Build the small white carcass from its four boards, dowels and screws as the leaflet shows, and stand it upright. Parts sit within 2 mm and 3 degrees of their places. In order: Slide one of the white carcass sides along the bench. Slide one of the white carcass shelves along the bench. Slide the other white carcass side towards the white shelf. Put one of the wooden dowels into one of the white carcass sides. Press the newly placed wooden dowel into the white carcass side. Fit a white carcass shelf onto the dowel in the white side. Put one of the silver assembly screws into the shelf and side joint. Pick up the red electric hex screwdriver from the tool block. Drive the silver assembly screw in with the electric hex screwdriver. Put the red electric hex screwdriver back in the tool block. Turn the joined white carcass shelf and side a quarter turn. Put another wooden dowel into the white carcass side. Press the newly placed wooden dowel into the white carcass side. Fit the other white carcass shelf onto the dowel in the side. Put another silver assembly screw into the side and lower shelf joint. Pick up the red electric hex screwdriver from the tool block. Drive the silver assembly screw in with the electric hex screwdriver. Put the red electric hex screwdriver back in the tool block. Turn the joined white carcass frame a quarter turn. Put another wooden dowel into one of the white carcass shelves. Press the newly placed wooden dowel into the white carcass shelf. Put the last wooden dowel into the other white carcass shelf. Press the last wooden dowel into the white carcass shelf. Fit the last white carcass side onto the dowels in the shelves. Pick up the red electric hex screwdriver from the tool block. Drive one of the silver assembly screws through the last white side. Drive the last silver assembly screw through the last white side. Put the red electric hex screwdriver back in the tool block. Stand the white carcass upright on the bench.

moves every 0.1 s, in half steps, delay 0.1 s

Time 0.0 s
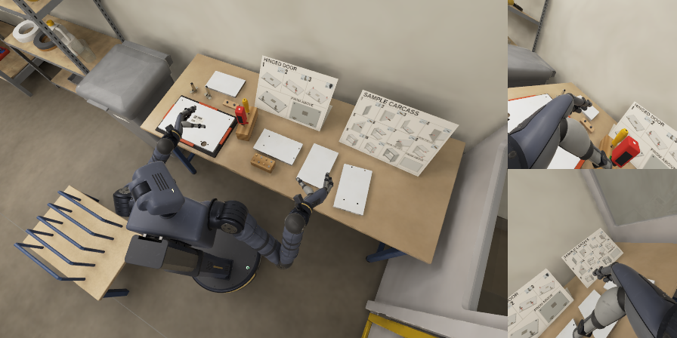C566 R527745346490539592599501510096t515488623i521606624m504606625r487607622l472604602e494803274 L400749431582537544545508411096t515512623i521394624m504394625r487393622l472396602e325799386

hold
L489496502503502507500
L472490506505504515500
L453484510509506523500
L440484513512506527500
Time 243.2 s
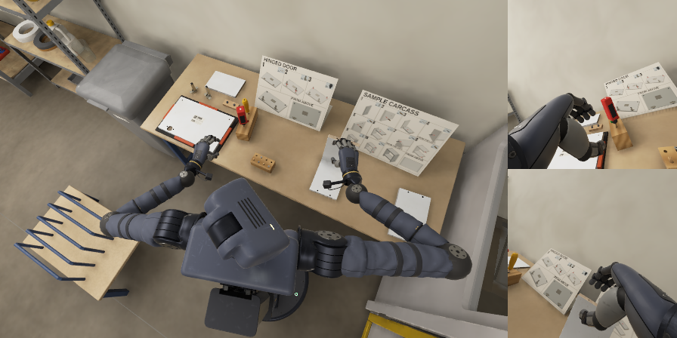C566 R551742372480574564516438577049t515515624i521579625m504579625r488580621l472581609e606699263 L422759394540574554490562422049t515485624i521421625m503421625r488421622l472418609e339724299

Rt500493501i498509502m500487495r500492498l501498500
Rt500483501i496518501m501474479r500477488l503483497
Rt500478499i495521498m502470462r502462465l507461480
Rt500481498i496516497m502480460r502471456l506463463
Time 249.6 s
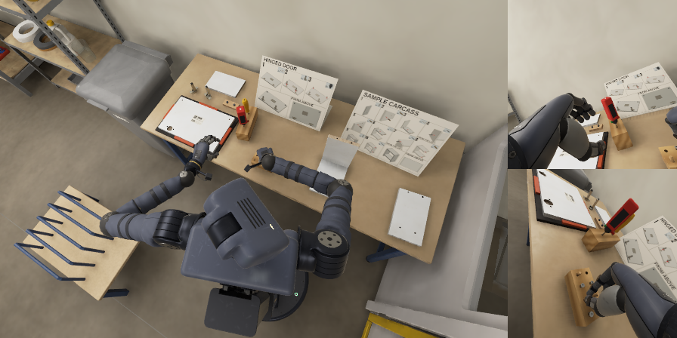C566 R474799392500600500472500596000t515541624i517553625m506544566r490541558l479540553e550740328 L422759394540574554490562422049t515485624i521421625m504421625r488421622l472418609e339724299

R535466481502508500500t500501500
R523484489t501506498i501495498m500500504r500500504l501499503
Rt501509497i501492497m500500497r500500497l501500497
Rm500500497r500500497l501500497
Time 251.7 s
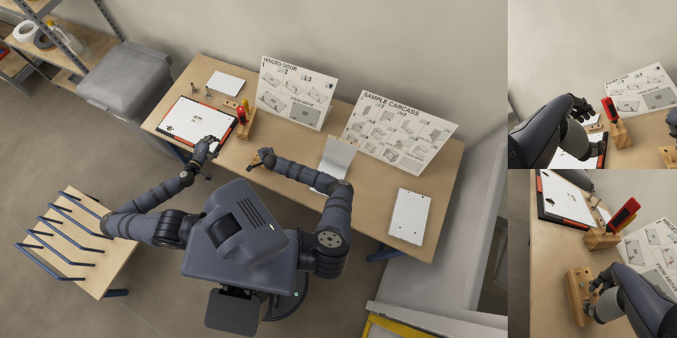C566 R474802392500600500469500595010t515529624i515564625m506544574r490540566l479539560e551740328 L422759394540574554490562422049t515485624i521421625m504421625r488421622l472418609e339724299

R500510500
R500510500
R500510500
hold
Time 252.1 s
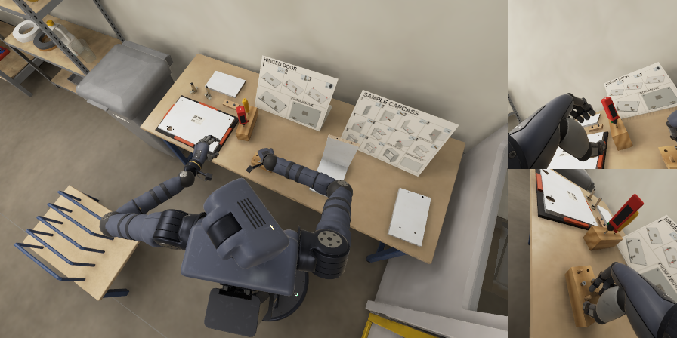C566 R475805393500600500469500595010t515529624i515564625m506544574r490540566l479539560e550741328 L422759394540574554490562422049t515485624i521421625m503421625r488421622l472418609e339724299

hold
R500502498
hold
Rt500504500i500497500
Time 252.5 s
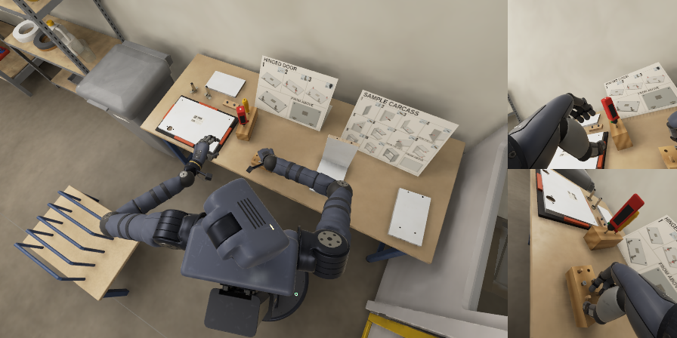C566 R474805393500600500469500595010t515529624i515565625m506544574r490540566l479539560e550741327 L422759394540574554490562422049t515485624i521421625m504421625r488421622l472418609e339724299

hold
Rt500504500i500496500
Rt500504500i500495500
hold
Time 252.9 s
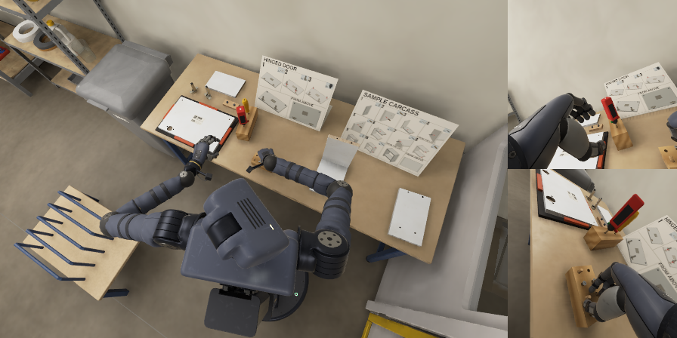C566 R474805393500600500469500595005t515533624i515563625m506544574r490540566l479539560e550741327 L422759394540574554490562422049t515485624i521421625m503421625r488421622l472418609e339724299

Rt500503500i501494500
Rt500503500i501494500
Rt500503500i501493499
Rt500499500i501493499
